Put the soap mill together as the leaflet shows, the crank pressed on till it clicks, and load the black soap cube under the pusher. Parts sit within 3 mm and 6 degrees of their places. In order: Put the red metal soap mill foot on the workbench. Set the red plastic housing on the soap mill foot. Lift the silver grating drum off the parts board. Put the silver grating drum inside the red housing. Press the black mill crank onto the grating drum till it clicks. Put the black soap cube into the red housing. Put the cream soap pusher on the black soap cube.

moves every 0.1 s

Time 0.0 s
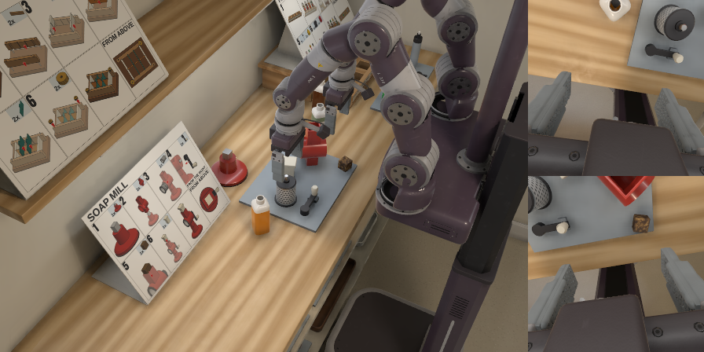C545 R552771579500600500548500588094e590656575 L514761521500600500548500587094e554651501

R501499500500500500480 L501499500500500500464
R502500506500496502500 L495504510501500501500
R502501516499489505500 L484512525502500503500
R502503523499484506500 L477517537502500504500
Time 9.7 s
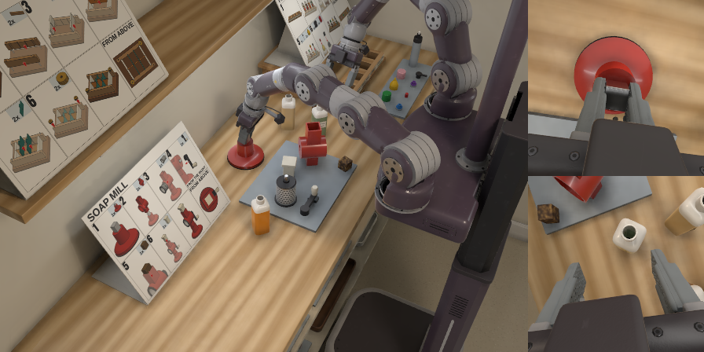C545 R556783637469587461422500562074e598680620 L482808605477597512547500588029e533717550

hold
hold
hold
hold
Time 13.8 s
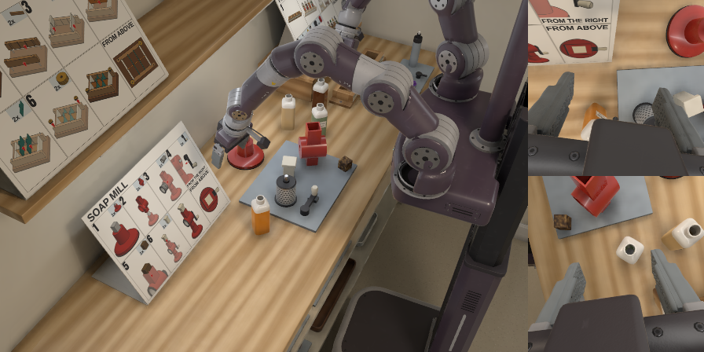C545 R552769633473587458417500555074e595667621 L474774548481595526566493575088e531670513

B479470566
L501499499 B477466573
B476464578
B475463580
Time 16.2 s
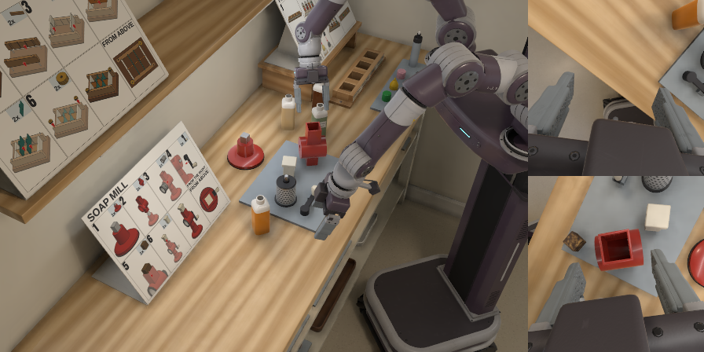C545 R536780602506586450401501488074e572674621 L532774486469595507500493600088e596670497

R503511497
hold
R502499500
hold
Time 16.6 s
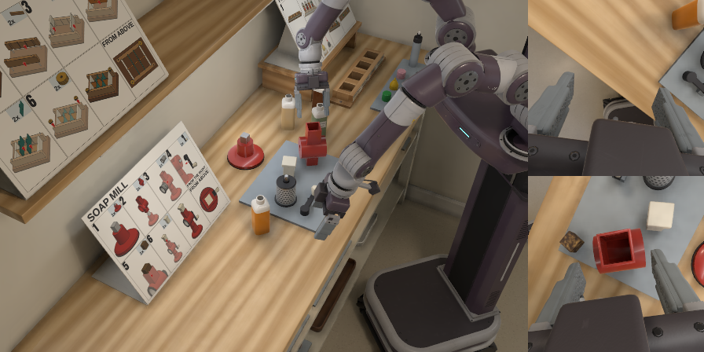C545 R537783601506587450401500488074e572676621 L532774486469595507500493600088e596670497

hold
hold
R501499499
R500499498
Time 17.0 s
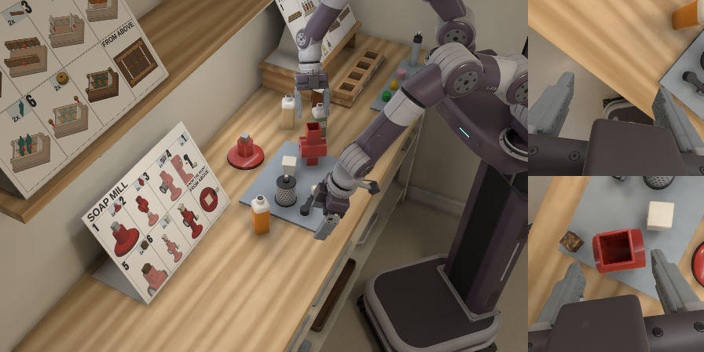C545 R536783601506587450401500488074e572676621 L532774486469595507500493600088e596670497

hold
R501499499
hold
hold
R502511494500501500500
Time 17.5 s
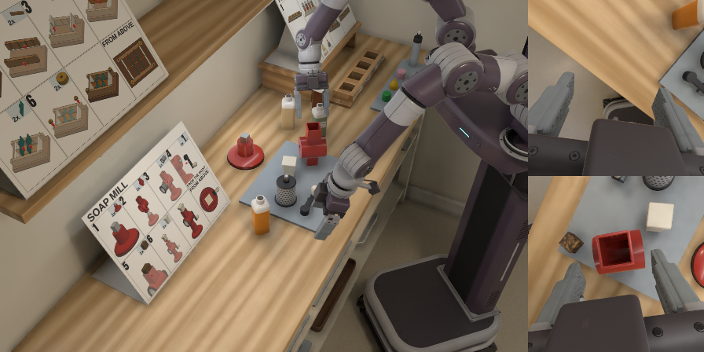C545 R536783601506587450401500488074e572676621 L532774486469595507500493600088e596670497

R503523488
R503528485
R503526486500500501500
R503520489
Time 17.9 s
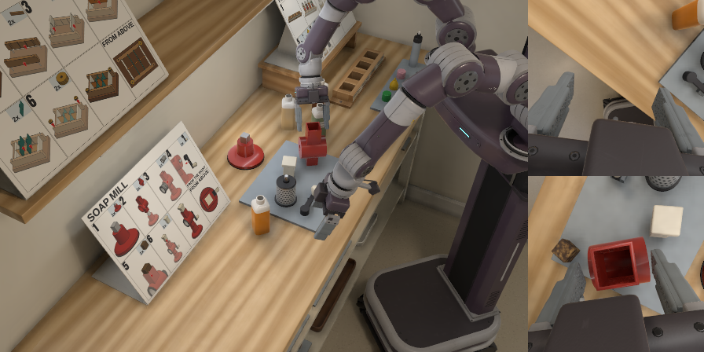C545 R537793595506587450401501489074e568684618 L532774486469595507500493600088e596670497

R502513492
R502507495
R502503497
hold
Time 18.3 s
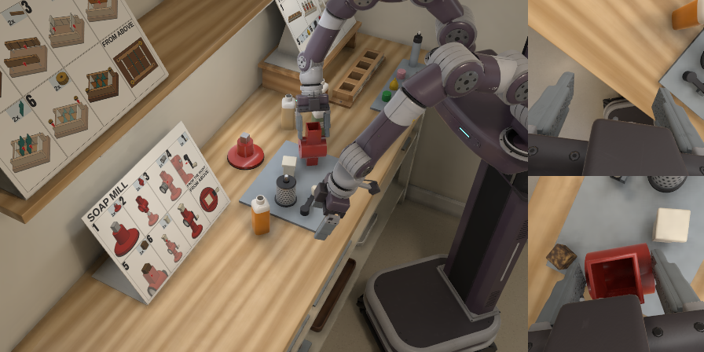C545 R537797593505587450401500489074e567687617 L532774486469595507500493600088e596670497

hold
hold
R501499500500500500460
R501499500500500500460
R501499500500500500460
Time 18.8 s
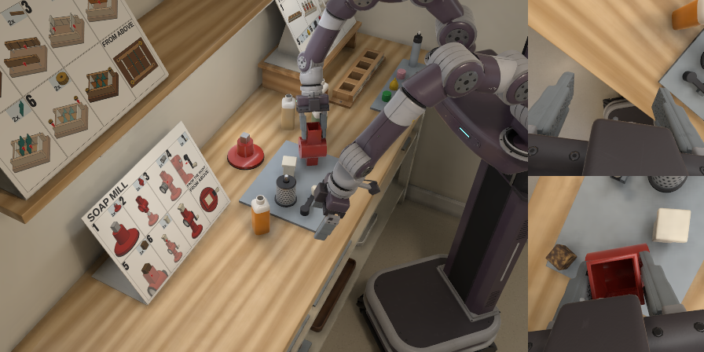C545 R537798593505587450401500489047e567687617 L532774486469595507500493600088e596670497

R501499500500500500490
R501499500500500500490
R501499500500500500490
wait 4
R501482498501501500500
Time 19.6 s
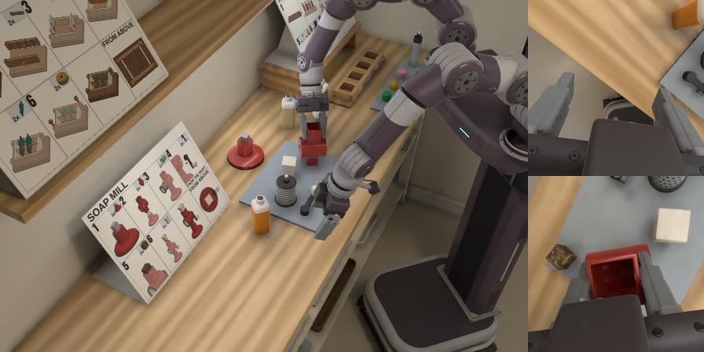C545 R537798593506586450401500489047e567687617 L532774486469595507500493600088e596670497

R499466497502503499500
R494465495504507495500
R489475492506510491500
R486485490507512490500
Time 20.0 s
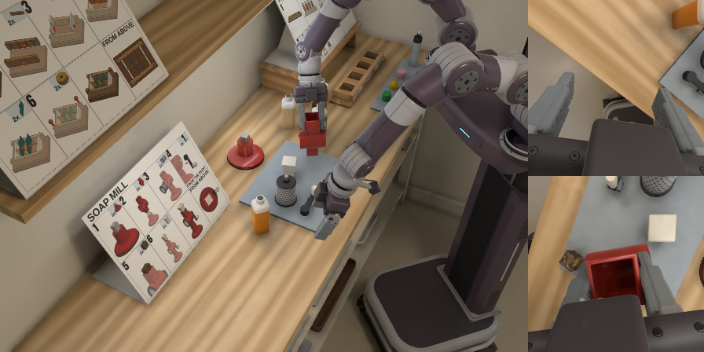C545 R535786591507589455400507499047e569677614 L532774486469595507500493600088e596670497

R484491490507514491500
R485493491508514492500
R486493492508514492500
R486492491509515493500
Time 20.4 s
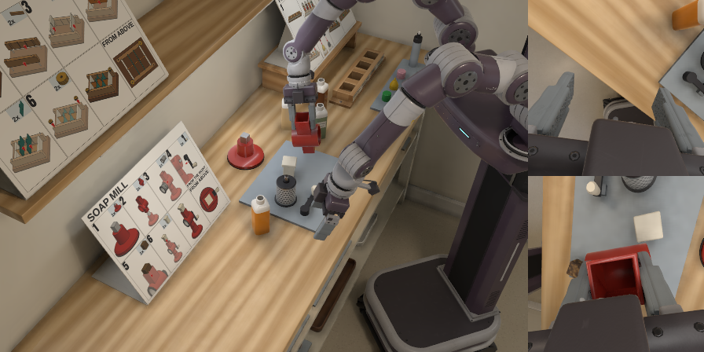C545 R529783588510592462403518517047e567676608 L531774486469595507500493600088e596670497

R487493491509515494500
R486493491509515496500
R486493492509516496500
R486494492509516497500
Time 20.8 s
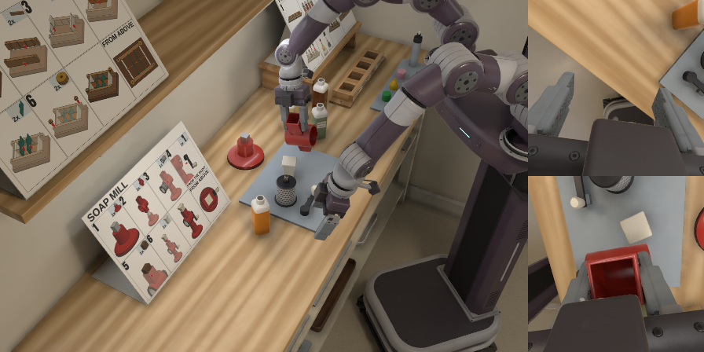C545 R522781584511596474413522543047e565677603 L532774486469595507500493600088e596670497

R485493493509516498500
R486493493509516499500
R486493493509517500500
R487494493509517501500
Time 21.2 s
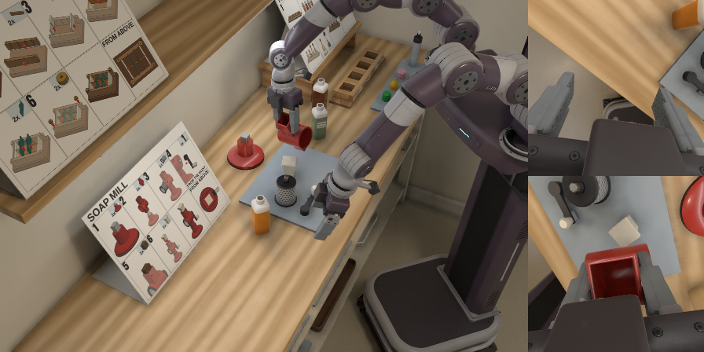C545 R515779581508598484426517565047e564678597 L532774486469595507500493600088e597670497

R486493493508516502500
R486493493508516503500
R486493493507517503500
R486492493507517504500
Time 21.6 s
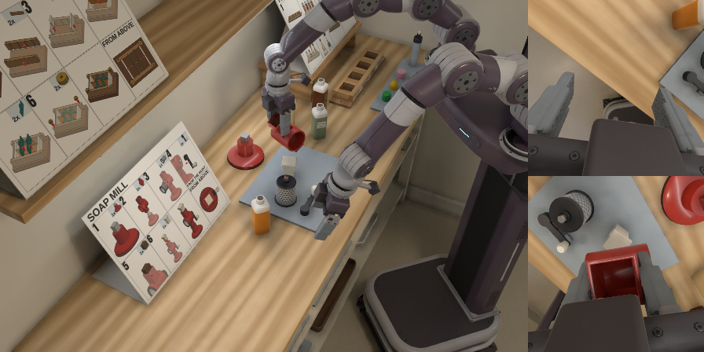C545 R509776578503600494443506582047e563679593 L532774486469595507500493600088e597670497

R486493492506517505500
R487493493506517506500
R487493493505516507500
R487493493505516507500
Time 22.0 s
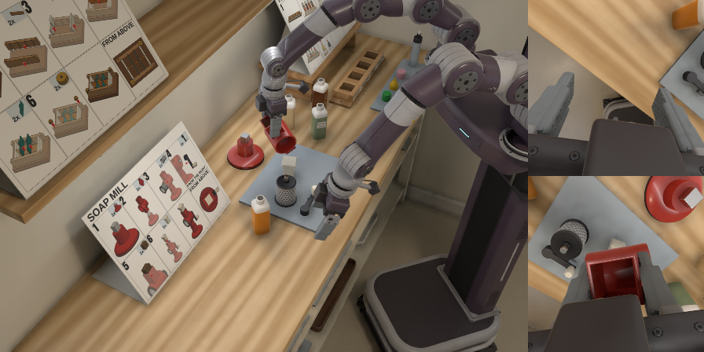C545 R503774575494600503465495593047e563680588 L532774486469595507500493600088e597670497

R487494493504517508500
R487494493503517509500
R487494493503516509500
R487493493502515509500
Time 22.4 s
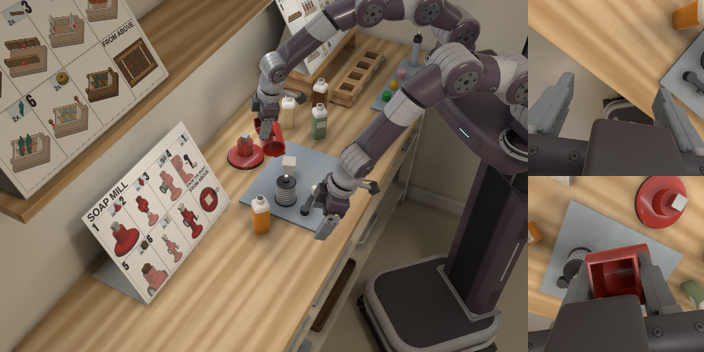C545 R496772572484598511489487599047e564681584 L532774486469595507500493600088e597670497

R487493494501515510500
R487493494501516510500
R487494494500516510500
R487493493499515511500
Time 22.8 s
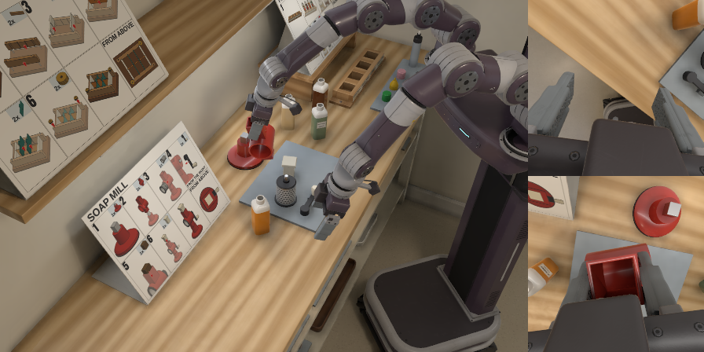C545 R490770569474595517514486598047e564683581 L532774486469595507500493600088e597670497

R488493493498514512500
R488492494498514512500
R488492494498514512500
R488492493498514512500
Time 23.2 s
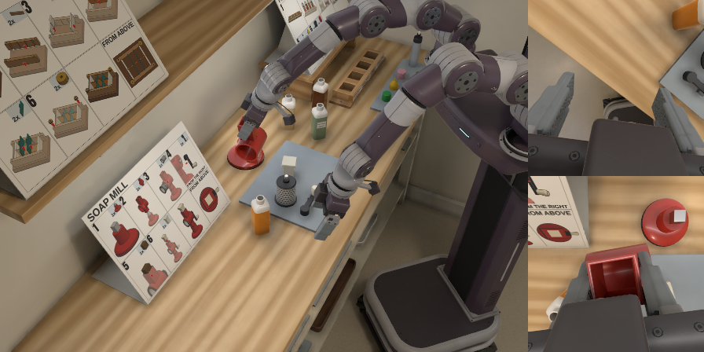C545 R485767566462590521536493593047e565685578 L532774486469595507500493600088e597670497

R489493494497513511500
R494495497498508507500
R499498499
hold
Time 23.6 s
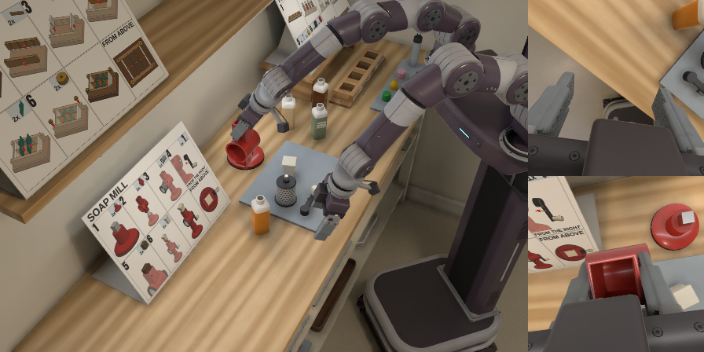C545 R481766564455586524547500588047e565687576 L532774486469595507500493600088e597670497

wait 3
R502498501
R502498502500501500500
hold
R502499501
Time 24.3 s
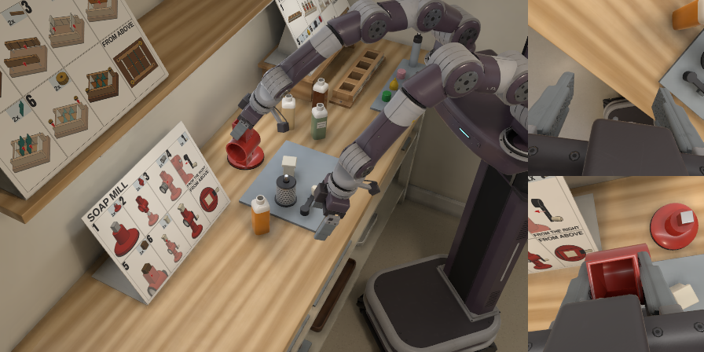C545 R481766564456586524548500588047e565687576 L532774486469595507500493600088e597670497

hold
hold
R502501517500499500500
R502503533
R502504542500498500500
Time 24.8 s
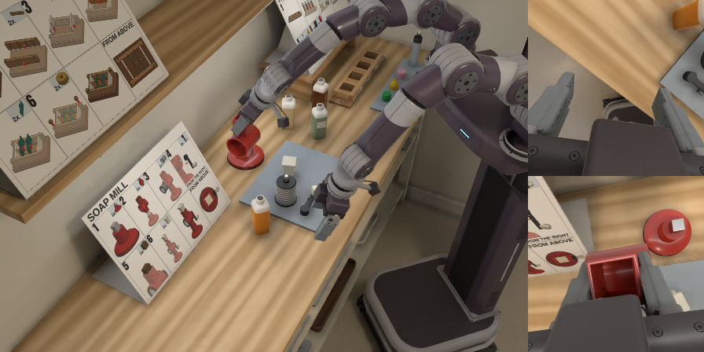C545 R481767573455586523547500588047e565685580 L532774486469595507500493600088e597670497

R503503544
R502503543500499500500
R501503542500499500500
R501503541501499500500
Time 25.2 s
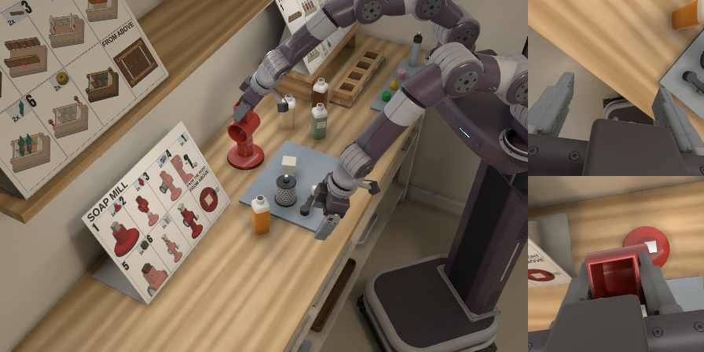C545 R481769591455586522545500590047e564681590 L532774486469595507500493600088e597670497

R502504540501499500500
R502505538500499500500
R503506532500499500500
R502508520
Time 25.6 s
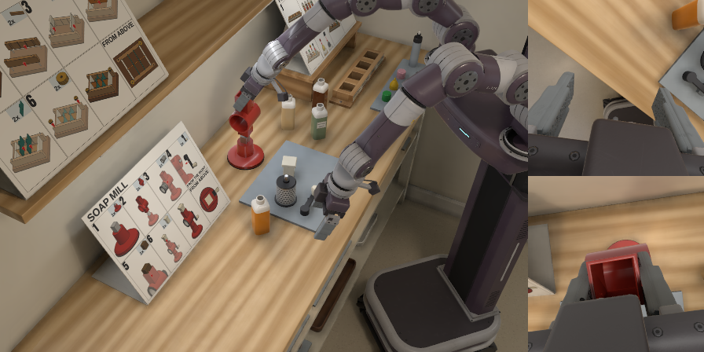C545 R481772605455586522543500590047e564680598 L532774486469595507500493600088e597670497

R501509507
R501506500
hold
hold
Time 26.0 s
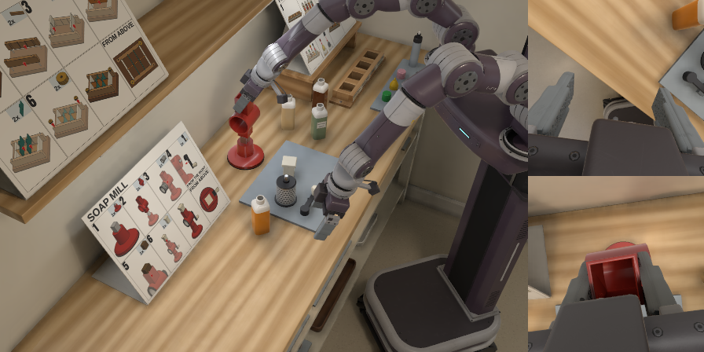C545 R481775606455586522543500590047e563683599 L532774486469595507500493600088e597670497

hold
hold
R502499500
R501500500
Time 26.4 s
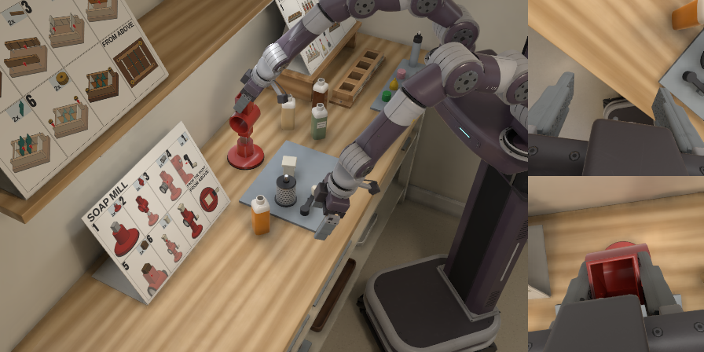C545 R481775606455586522543500590047e563683599 L532774486469595507500493600088e597670497

R501502500
R501503500
R501504500
R501504500
